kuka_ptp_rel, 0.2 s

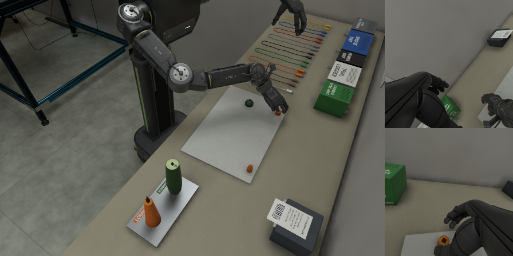R joints 63 5 -74 69 25 -61 95, 643 91 53, 14 45 -88, 96 -30 0, 39, tips 13 13 105, 21 65 106, 5 65 106, -8 34 56, -18 33 50. L joints 134 31 -112 93 95 -71 60, 566 109 371, 0 0 -100, -100 0 0, 81, tips 13 10 103, 18 -89 104, 3 -90 105, -11 -90 102, -24 -88 86. Torso joints 732. Base. Camera 951 -752 828, -47 47 -75, 71 70 0

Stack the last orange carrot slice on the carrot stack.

R: PTP_REL {A1 -0.04, A2 -0.13, A3 0.02, A4 -0.28, A5 -0.04, A6 0.16, A7 -0.07}
R: GRIP(39.1)
